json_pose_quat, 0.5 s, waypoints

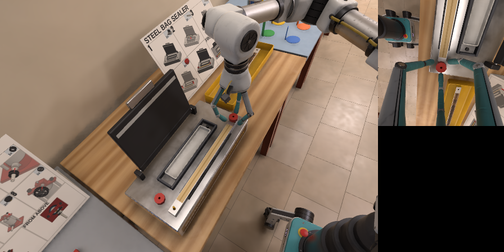R 472 -128 963, 0 0 -100, 90 -44 0, 41, tips 0 -27 199, 24 14 200, -23 13 199. Base. Camera 322 304 1532, 38 -48 -79, -87 -47 -13
{"arm": {"position": [0.472, -0.128, 0.963], "rotation": [0.002, -0.849, -0.528, 0.000], "gripper": 0.041, "thumb": [0.000, -0.027, 0.199], "index": [0.024, 0.014, 0.200], "middle": [-0.023, 0.013, 0.199]}, "base": [0.000, 0.000, 0.000]}

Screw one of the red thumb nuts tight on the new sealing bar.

{"arm": {"position": [0.472, -0.127, 0.964], "rotation": [0.002, -0.394, -0.919, 0.001], "gripper": 0.023, "thumb": [0.000, -0.019, 0.199], "index": [0.017, 0.009, 0.200], "middle": [-0.016, 0.010, 0.199]}, "base": [0.000, 0.001, 0.000]}
